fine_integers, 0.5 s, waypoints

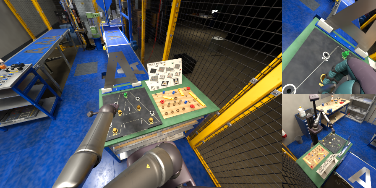R 435 221 144, 0 0 -100, 99 -11 0, 10, tips 15 36 123, 24 61 125, 5 61 125, -10 43 56, -22 42 51. Base. Camera 17 133 758, 66 -20 -72, -29 -96 0
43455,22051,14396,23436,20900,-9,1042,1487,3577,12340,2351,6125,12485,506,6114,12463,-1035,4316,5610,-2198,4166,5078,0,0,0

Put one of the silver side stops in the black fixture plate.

43116,27799,9196,23216,21176,52,0,1746,6054,11253,2077,4669,11928,560,4864,11863,-1070,4265,5576,-2151,4145,5089,10,1,2
